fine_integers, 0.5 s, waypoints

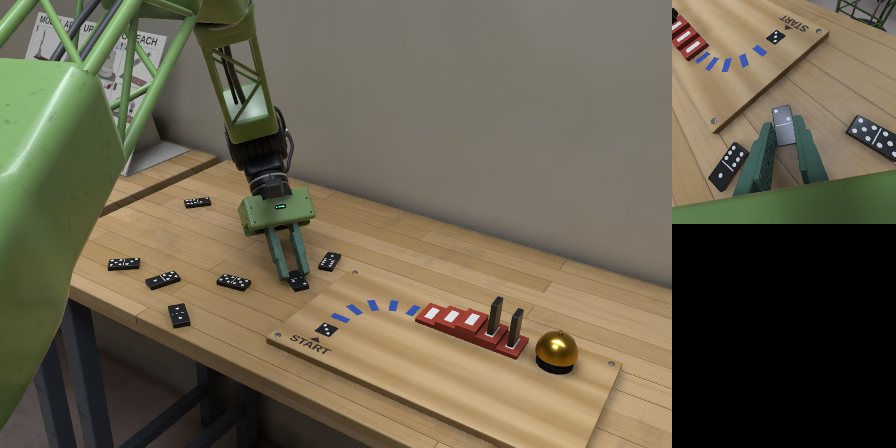R 854 -136 8, -61 -35 -71, -50 87 0, 23. Base. Camera -51 -256 579, 89 6 -46, 8 -100 2
85410,-13566,802,6080,-22913,2514,2349,0,0,0

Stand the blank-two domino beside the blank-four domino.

85419,-13573,2903,6079,-22927,2518,1446,-5,-15,-1
